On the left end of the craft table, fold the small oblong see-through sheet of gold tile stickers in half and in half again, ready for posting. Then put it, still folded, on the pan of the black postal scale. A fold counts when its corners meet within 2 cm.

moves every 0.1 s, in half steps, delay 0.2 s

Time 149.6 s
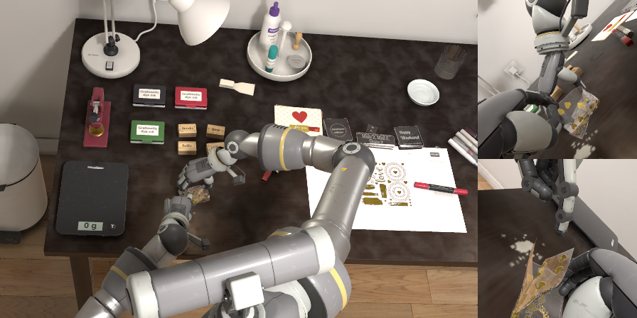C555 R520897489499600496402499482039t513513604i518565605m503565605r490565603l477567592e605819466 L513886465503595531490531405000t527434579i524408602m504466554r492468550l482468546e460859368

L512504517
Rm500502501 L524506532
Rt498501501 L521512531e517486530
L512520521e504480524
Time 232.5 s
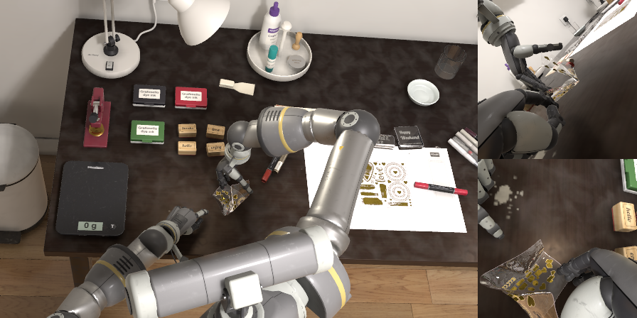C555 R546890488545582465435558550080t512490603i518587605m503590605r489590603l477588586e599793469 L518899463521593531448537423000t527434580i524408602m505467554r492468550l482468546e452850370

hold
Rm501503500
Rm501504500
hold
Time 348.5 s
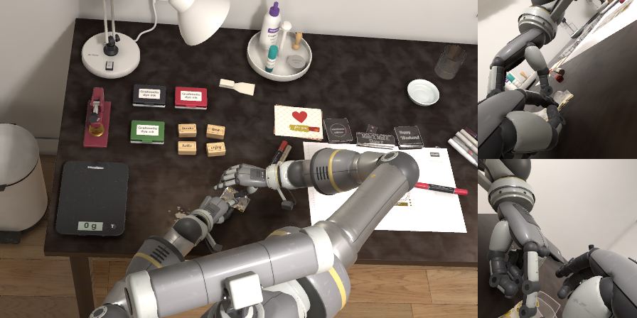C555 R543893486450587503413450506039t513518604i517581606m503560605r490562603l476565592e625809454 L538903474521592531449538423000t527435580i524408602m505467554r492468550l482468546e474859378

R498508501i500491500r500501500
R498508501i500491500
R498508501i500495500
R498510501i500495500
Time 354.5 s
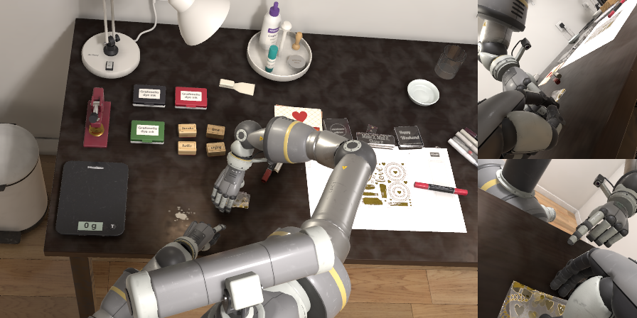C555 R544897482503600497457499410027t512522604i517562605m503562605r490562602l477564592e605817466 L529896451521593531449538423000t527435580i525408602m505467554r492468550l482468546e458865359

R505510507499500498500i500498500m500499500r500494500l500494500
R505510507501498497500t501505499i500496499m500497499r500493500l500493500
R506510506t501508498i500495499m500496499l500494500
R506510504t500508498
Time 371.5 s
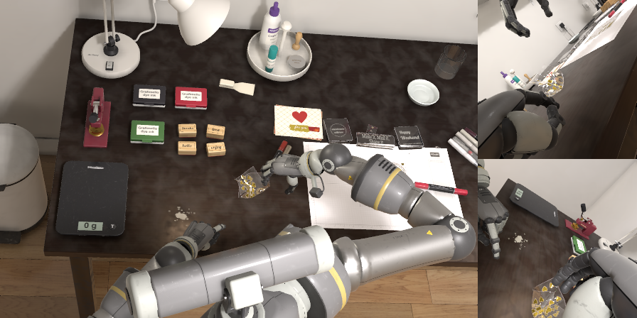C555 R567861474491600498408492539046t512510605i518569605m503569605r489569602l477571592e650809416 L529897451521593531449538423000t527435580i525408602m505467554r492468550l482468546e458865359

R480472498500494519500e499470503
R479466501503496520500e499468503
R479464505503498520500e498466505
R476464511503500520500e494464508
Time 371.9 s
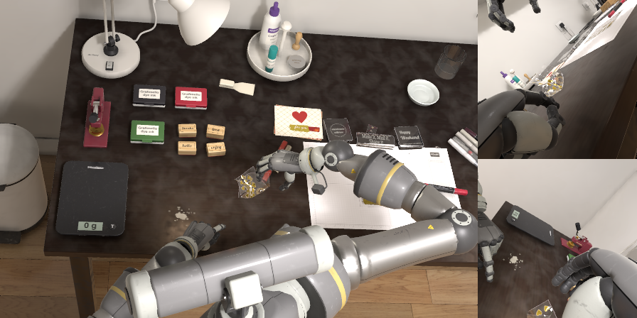C555 R562854474476597499409478534046t512510605i518569605m503569605r489569602l477571592e650802416 L529896451521593531449538423000t527435580i525408602m505467554r492468550l482468546e458865359

R476462515504504522500e493462511
R476460521505506521500e491462512
R480462526507510519500e489460512
R482466532506514517500e488460513
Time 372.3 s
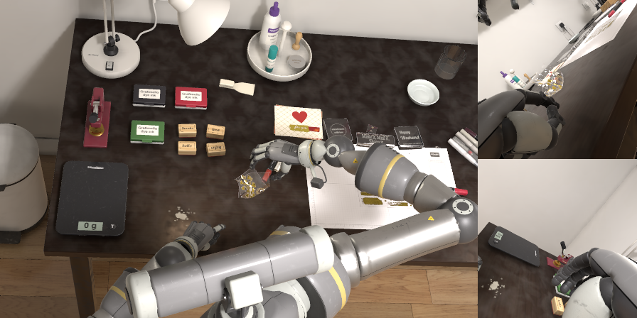C555 R557846477463593502413464535046t512510605i518569605m503569605r489569602l477571592e648793419 L529896451521593531449538423000t527435580i525408602m505467554r492468550l482468546e458865359

R484470538505516513500e486462515
R489474540505520509500e483462519
R490482544505524507500e481464519
R494490544503524501500e480466522
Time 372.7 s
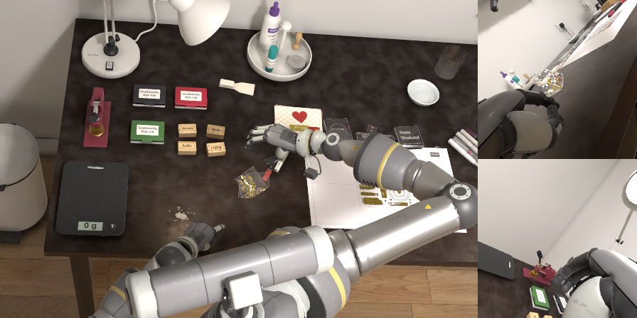C555 R553839487455588513424454545046t512510605i518569605m503569605r489569602l477571592e645784422 L529896451521593531449538423000t527435580i525408602m505467554r492468550l482468546e458865359

R498500543501524496500e479468524
R503508539499526492500e477470525
R508516535496526489500e474472524
R509524531495524485500e474476524
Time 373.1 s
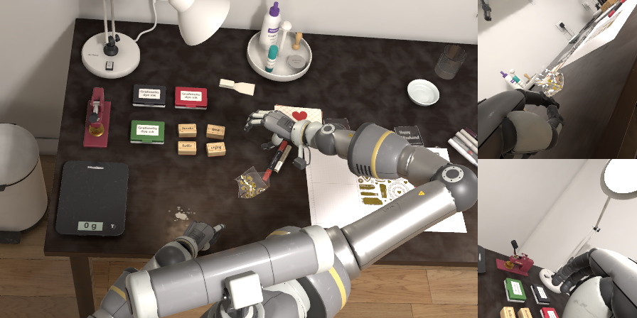C555 R553839496460589520431456558046t512510605i518569605m503569605r489569602l477571592e640777428 L529896451521593531449538423000t527435580i525408602m505467554r492468550l482468546e458864359

R511530524491522480500e475478526
R514534514486520479500e475480526
R517538505484516478500e475484526
R514542497483514476500e476486523
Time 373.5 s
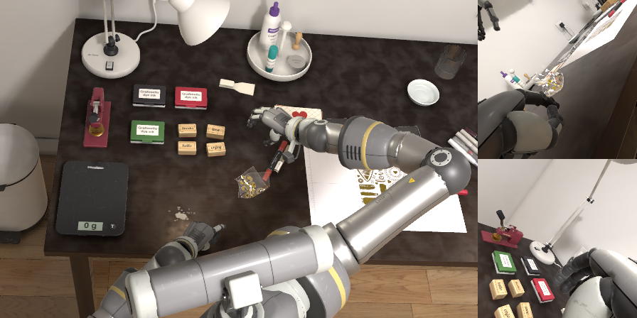C555 R556846501476595519437470572046t512510605i518569605m503569605r489569602l477571592e634772433 L529896451521593531449538423000t527435580i525408602m505467554r492468550l482468546e458865359

R514542491481512477500e476488523
R514540485479508478500e476490523
R512536481477506478500e479492520
R510534475478504480500e481494517
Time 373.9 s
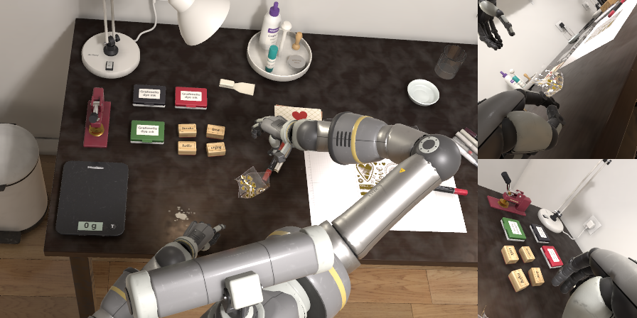C555 R560855499495600506440492580046t512510605i518569605m503569605r489569602l477571592e629769439 L529896451521593531449538423000t527435580i525408602m505467554r492468550l482468546e458865359

R508530476479502484500e483494517
R508524476482500485500e484496514
R507520476483500487500
R503518478484500491500
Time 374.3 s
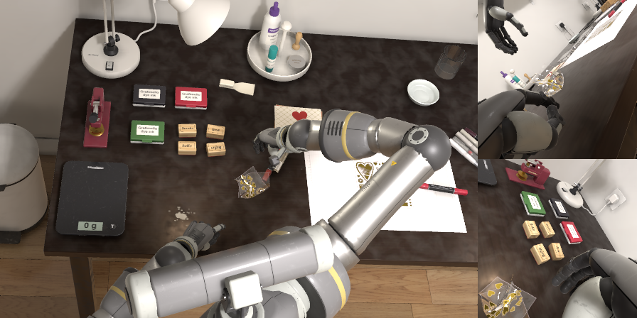C555 R563862492510599488442515580046t512510605i518569605m503569605r489569602l477571592e625768443 L529897451521593531449538423000t527435580i525408602m505467554r492468550l482468546e458865359

R504514482487500492500
R504508486492500494500
R501506491494500496500
hold
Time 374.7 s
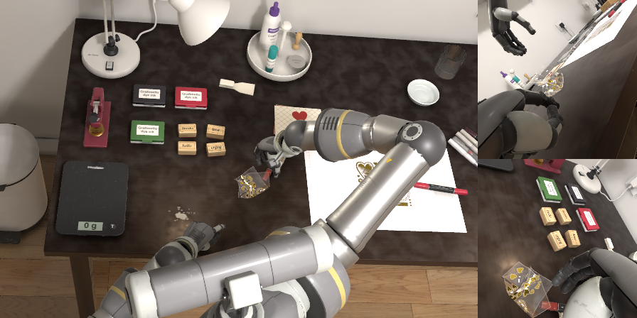C555 R564865488515597480443524578046t512510605i518569605m503569605r489569602l477571592e623768444 L529896451521593531449538423000t527435580i525408602m505467554r492468550l482468546e458865359

hold
hold
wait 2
R490510527497504499500
R480520552495506498500
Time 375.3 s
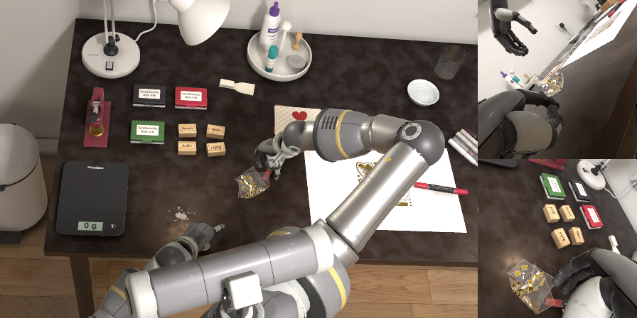C555 R564865488516597479443526578046t512510605i518569605m503569605r489569602l477571592e623769445 L529897451521593531449538423000t527435580i525408602m505467554r492468550l482468546e458865359

R475528562494508496500
R476526557494510496500
R486526533490514495500
R498528507487520494500
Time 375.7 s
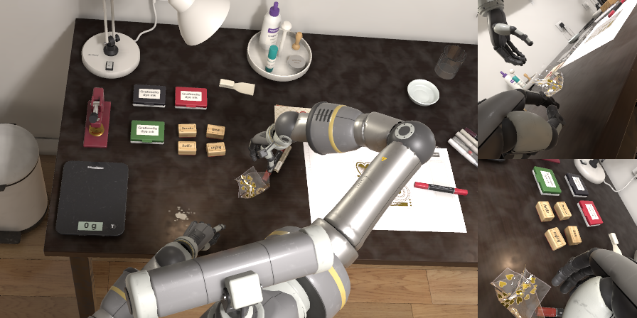C555 R559870498517595475448530580046t512510605i518569605m503569605r489569602l477571592e621784454 L529897451521593531449537423000t527435580i525408602m505467554r492468550l482468546e458865359

R501530497487522492500
R502530495487520492500
R507536489490514495500
R509540482
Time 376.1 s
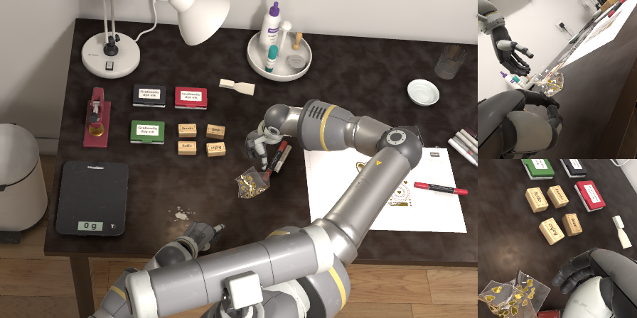C555 R559877500517591461463542583046t512510605i518569605m503569605r489569602l477571592e621797457 L529897451521593531449538423000t527435580i525408602m505467554r492468550l482468546e458865359

R506540481
R507536483
R503522490
R501506497
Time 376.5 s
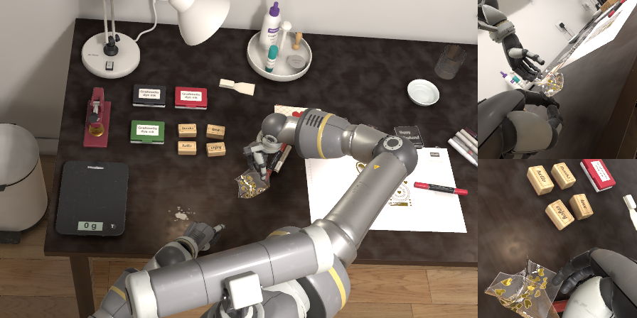C555 R560885496516590459466544583046t512510605i518569605m503569605r489569602l477571592e622800457 L529897451521593531449538423000t527435580i525408602m505467554r492468550l482468546e458865359

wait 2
Rt500503500i500497500m500497500r500497500l500498500
Rt500506500m500499500l500497500
Rt500502500i500499500m500499500r500499500l500500499
Rt500502500i500499500m500499500r500499500l500499500
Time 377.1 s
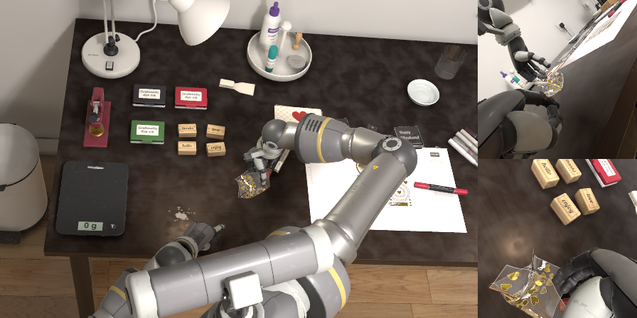C555 R560886496516590459466544583043t513511605i518567605m503567605r489568602l477569592e622800457 L529897451521593531449538423000t527435580i525408602m505467554r492468550l482468546e458865359

Rt500506499i500496500m500497500r500496500l500496500
Rt500502500i500497500r500497500l500496500
Rt500501500i500499500m500499500r500497500
Rt500505500i500497500m500498500
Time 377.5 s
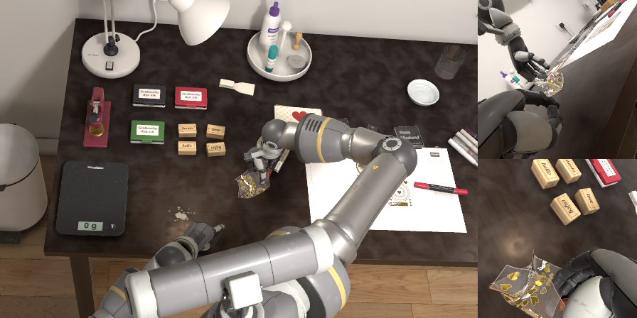C555 R560886496516590459466544583034t513517604i518564605m503565605r489564602l477565592e622800457 L529897451521593531449538423000t527435580i525408602m505467554r492468550l482468546e458865359

Rt500502500m500497500r500497500l500497500
Rt500501500i500499500m500499500r500497500
Rt500504499i500497500m500498500
Rt500500501i500499500
Rt500502500i500496500m500495500r500497500l500497500
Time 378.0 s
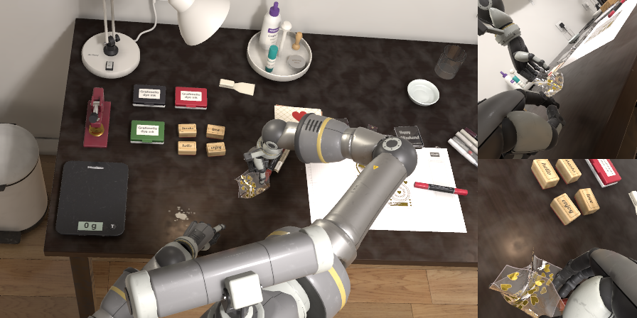C555 R560886496516590459466544583028t513521604i518560605m503562605r489560602l477562592e622800457 L529897451521593531449538423000t527435580i525408602m505467554r492468550l482468546e458865359

Ri500497500m500495500r500497500
Rt500504499i500498500m500499500
Rt500508498i500496499m500499499l500499500
Rt500502500i500498500m500497500r500497500l500497500
Rt500499500i499500500m500499500r500497500l500496500
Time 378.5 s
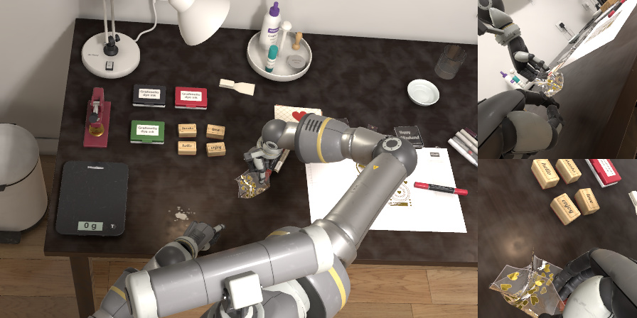C555 R560886496516590459466544583020t513524604i518557605m503558605r489557602l477559592e622800457 L529897451521593531449538423000t527435580i525408602m505467554r492468550l482468546e458865359

Rt500502500i500499500m500499500l500497500
Rt500500501i500498500m500498500
Ri501500500m500499500
Rt500504499i500498500m500498500
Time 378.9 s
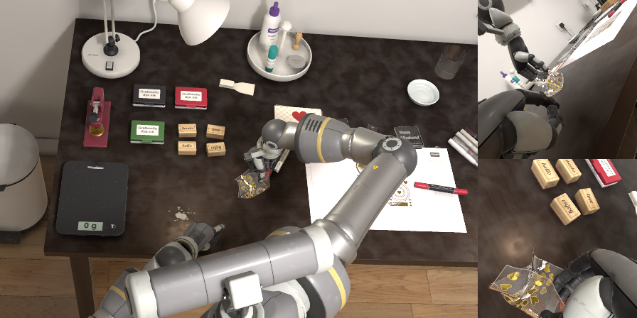C555 R560886496516590459466544583014t513527604i518554605m503555605r489555602l477556592e622800457 L529897451521593531449538423000t527435580i525408602m505467554r492468550l482468546e458865359

Rt500499500i500499500
Rt500503499
Rt500499501r500499500l500499500
Rt500501500i500497500m500497500r500497500l500497500
Rt500502500i500499500m500499500r500497500
Rt500501500r500499500l500499500
Rt500499500r500499500l500499500
Rt500503499i500498500m500499500
Rt500500501i500500501m500499500
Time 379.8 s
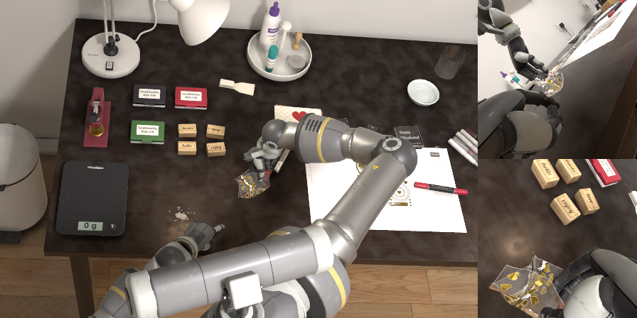C555 R560886496516590459466544583011t513529604i518552606m503552605r489551602l476552592e622800457 L529897451521593531449538423000t527435580i525408602m505467554r492468550l482468546e458865359

Rt500500501i500501500m500501500
Rt500504499i500498499m500499500
Rt500500499i500499500m500500501
Rt500505499i500497500m500499500r500497500l500497500
Rt500499501i500501501m500499500r500499500l500499500
Rt500501501i500497500m500496500r500497500l501498500
Rt500501500m500498500
Rt501507497i500494498m500497499l500499500
Rt499500500i500499500m500498500
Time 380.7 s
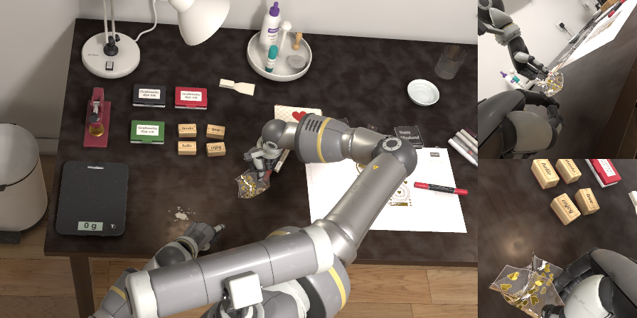C555 R560886496516590459466544583005t513531604i518549605m503550605r489548602l477550592e622800457 L529897451521593531449538423000t527435580i525408602m505467554r492468550l482468546e458865359

Rt500502500i500499500m500499500r500497500l500496500
Rt500505498i500497499m500499499r500496500l500495500
Rt501509497i500495498m500498499r500496500
Rr500497500
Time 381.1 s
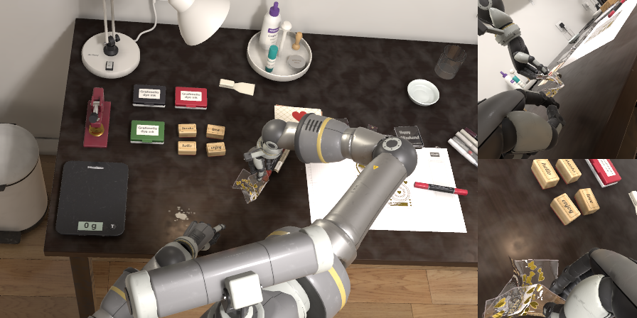C555 R560886496516590459466544583001t513534604i518547605m503548605r489546602l477548592e622800457 L529897451521593531449538423000t527435580i525408602m505467554r492468550l482468546e458865359

hold
hold
Ri499496499
hold
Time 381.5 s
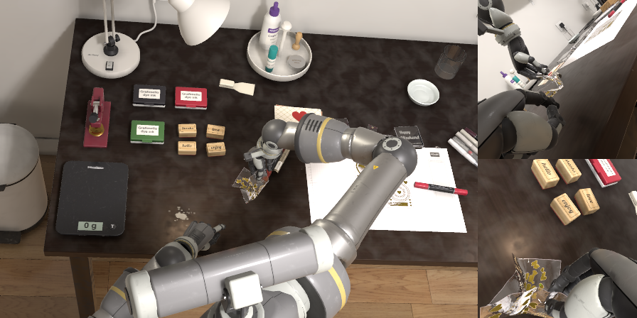C555 R560886496516590459466544583000t513537603i518546605m503547604r489543602l477545592e622800457 L529897451521593531449538423000t527435580i525408602m505467554r492468550l482468546e458865359

R496500499
R487500498l500499500
R476500498497500499500m500499500e508574493
R465498497e502620489
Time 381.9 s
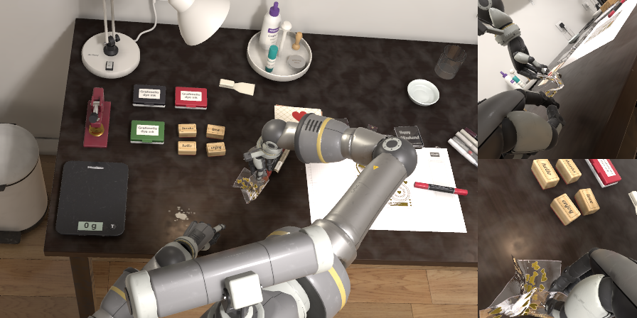C555 R560886496516590459466544583000t512537603i517546605m503547604r489543602l477545592e622803457 L529897451521593531449538423000t527435580i525408602m505467554r492468550l482468546e458865359

R454496497497500499500e484630491
R446500496495500498500
R439500496
R441502495497500497500
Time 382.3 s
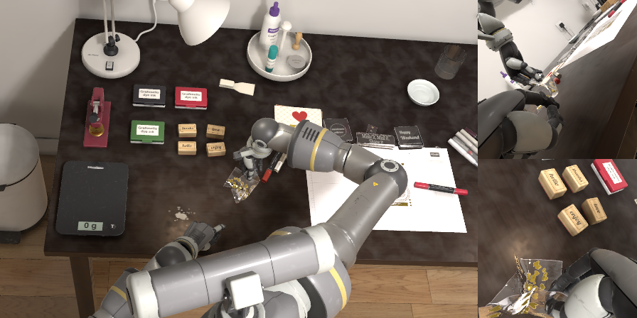C555 R551885495517589457466546582000t512537603i517546605m503546604r489543602l477544592e619828455 L529897451521593531449537423000t527435580i525408602m505467554r492468550l482468546e458865359

R447504495497500497500
R456506496497500499500
R469504496
R480502498498500501500
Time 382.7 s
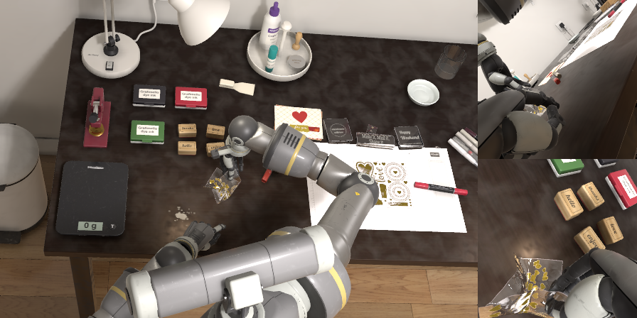C555 R539886494519587455467549581000t512537603i517546605m503546604r489543602l477544592e608839458 L529897451521593531449538423000t527435580i525408602m505467554r492468550l482468546e458865359

R489502500
hold
hold
hold
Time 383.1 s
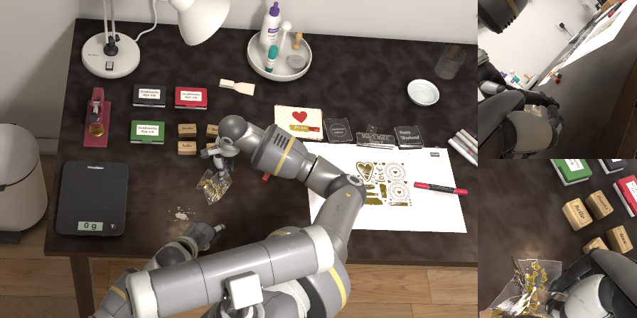C555 R535886493519587454467550580000t512537603i517546605m503546604r489543602l477544592e605841458 L529897451521593531449538423000t527435580i525408602m505467554r492468550l482468546e458865359

R500500494497500499500
R497502486495500498500
R495502480490500497500
R493504481485500495500
R492508488485500493500
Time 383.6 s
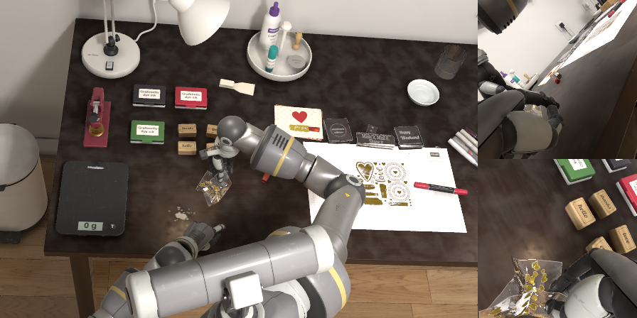C555 R534887491520585452467552579000t512537603i517546605m503546604r489543602l477544592e604842458 L529897451521593531449538423000t527435580i525408602m505467554r492468550l482468546e458865359

R488512496485500493500
R489516504485500493500
R486518509487500494500
R488520513
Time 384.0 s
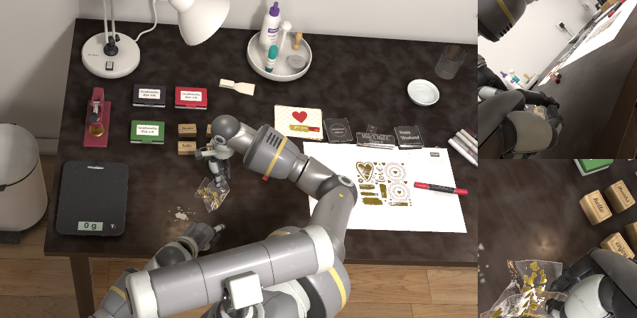C555 R533888489524578442470563572000t512537603i517546605m503546604r489543602l477544592e597845460 L529897451521593531449538423000t527435580i525408602m505467554r492468550l482468546e458865359

R490522514503500501500
R491520512513500506500
R494516506520500510500
R497508503515500507500
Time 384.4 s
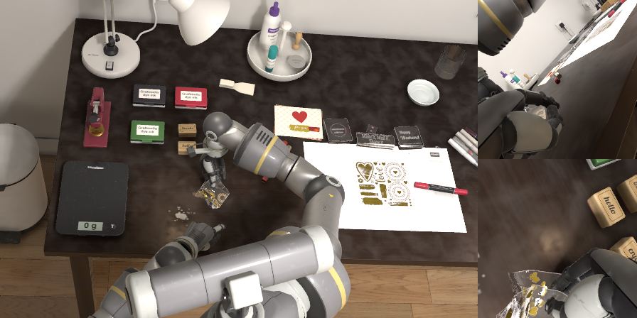C555 R530893492524576440471565571000t512537603i517546605m503546604r489543602l477544592e594847460 L529897451521593531449538423000t527435580i525408602m505467554r492468550l482468546e458865359

hold
hold
hold
R501502504502512499500
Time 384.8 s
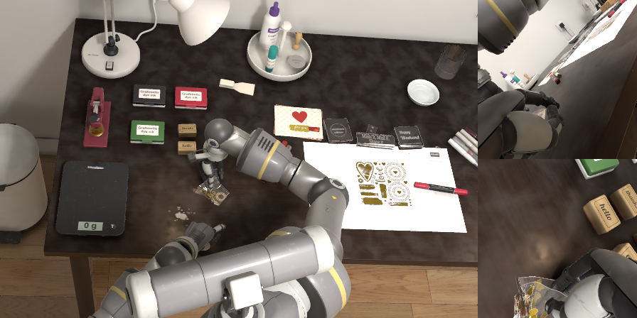C555 R529895493521582447469557576000t512537603i517546605m503546604r489543602l477544592e596847459 L529897451521593531449538423000t527435580i525408602m505467554r492468550l482468546e458865359

R501502508504524501500
R500504506508528504500
R503504501511530502500t501506498
R504504499516530503500
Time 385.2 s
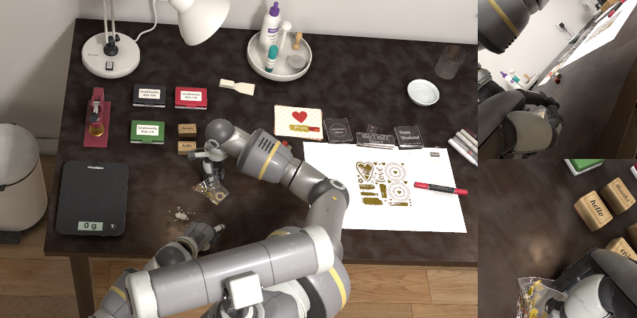C555 R529895494513584447479554581000t512537603i517546605m503546604r489543602l477544592e597848458 L529897451521593531449538423000t527435580i525408602m505467554r492468550l482468546e458865359

R504504499518526502500i500495498r500499500
R504506499524516502500
R502506499533506503500
R501506497537500502500t501503499i500497499r500501500l500501500
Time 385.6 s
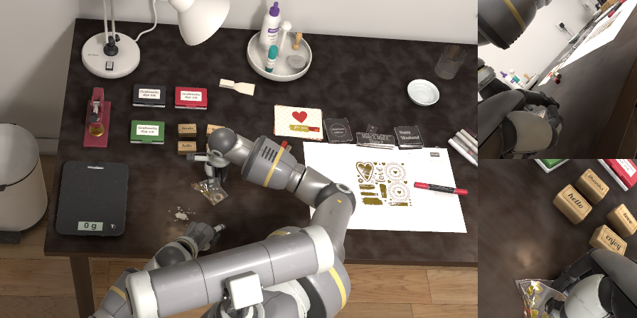C555 R529896494502591459495541591000t513537603i518546605m503546604r489542602l477544592e602848456 L529897451521593531449538423000t527435580i525408602m505467554r492468550l482468546e458865359

R499506496537498502500t500497501i499500500m500502501r500505500l500504500
R499506498537500502500t500493502i500503501m500504501r500507500l500506500
R500508500535500503500m500503501l500506500
R500506500530500502500t500491501i500508501m500506501r500506500l500506500
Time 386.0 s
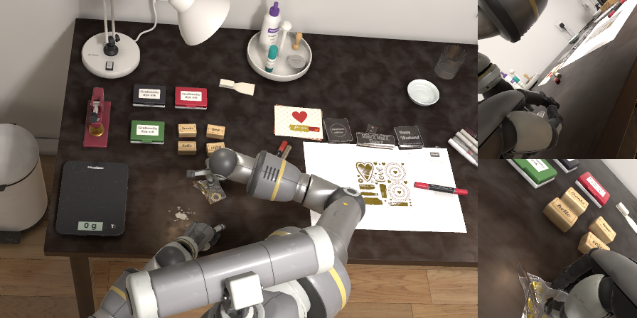C555 R529897494501599486494514599000t512534604i517546605m503547605r489547602l477547592e607848453 L529897451521593531449538423000t527435580i525408602m505467554r492468550l482468546e458865359

R500506500528500501500t500497500i500506501m500503501r500501500l500502500
R500506500526500501500t500494500i500508500m500505500r500503500l500504500
R501504502523500500500t500497500i500502500m500501500r500501500l500501500
R501504502525500500500t501493500i500503500m500503500r500504500l500504500e504506492
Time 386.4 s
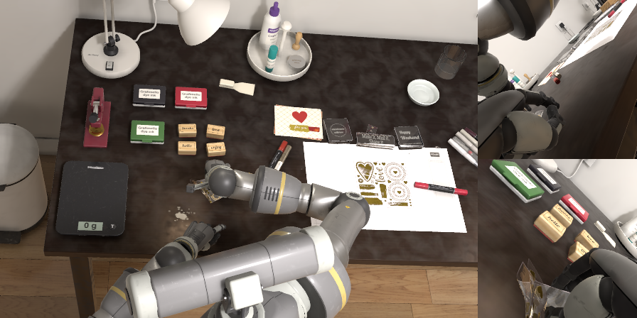C555 R529897495499600509494491599011t512528604i518552605m503551605r489551602l476552592e609850450 L529897451521593531449538423000t527435580i525408602m505467554r492468550l482468546e458865359

R501504502530500500500t501495500i500501500
R502504499532500501500t501492500i500504500m500505500r500505500l500505500
R501504497532500501500t501491500i500504500m500505500r500505500l500505500
R502504495530500502500
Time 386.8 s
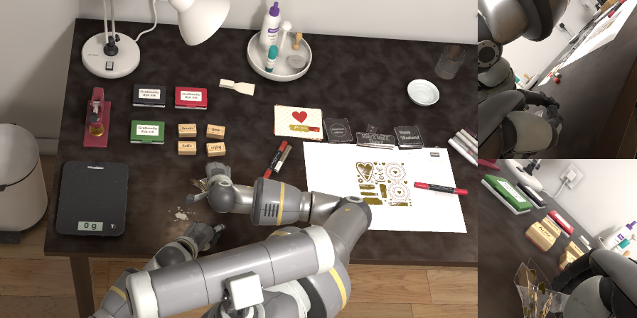C555 R529896496498595530494470595019t512523604i518555605m503555605r489555602l476557592e610851448 L529897451521593531449538423000t527435580i525408602m505467554r492468550l482468546e458865359

R502504493528500501500i500501500m500501500r500501500l501501500
R501506496517500500500
Rt500499501i500498500m500499500r500497500l500497500
Rt500506500i500495499m500497499r500494500l500494500
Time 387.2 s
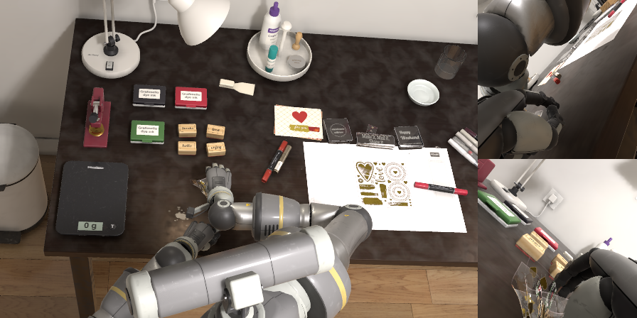C555 R529895496496588548495452588025t513521603i518558605m503558605r489558602l477560592e611854445 L529897451521593531449538423000t527435580i525408602m505467554r492468550l482468546e458865359

Rt501509499i500494499
R501504502499502498500m500497499r500496500l500496500
Rt500503500r500497500l500497500
Rt500499501
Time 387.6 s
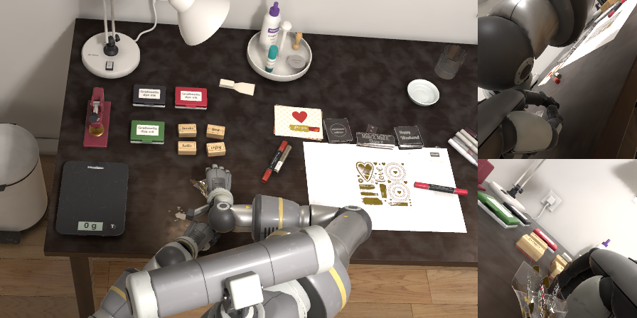C555 R529896496497588548495452588014t513528603i518554605m503555605r489553602l477554592e611855445 L529897451521593531449538423000t527435580i525408602m505467554r492468550l482468546e458865359

R500502500i500499500r500498500l500498500
Rt499498501m500499501r500498500l500498500
Rt499498501
Rr500498500
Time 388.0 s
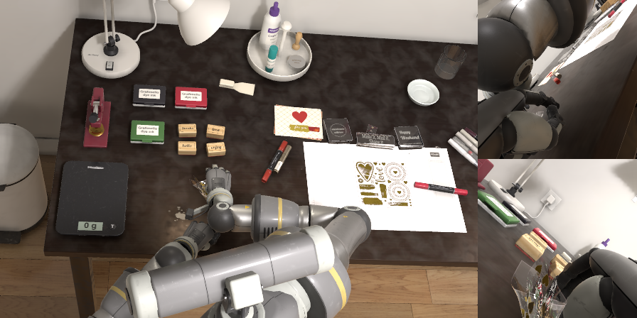C555 R529896496497588548495452588013t513527604i518552605m503554605r489550602l477551592e610855445 L529897451521593531449538423000t527435580i525408602m505467554r492468550l482468546e458865359

Rm500499500r500498500l500498500
Rm500499500 L485492493
Rm500499500 L462482484
Rr500499500 L447476476
Rm500499500 L444472473
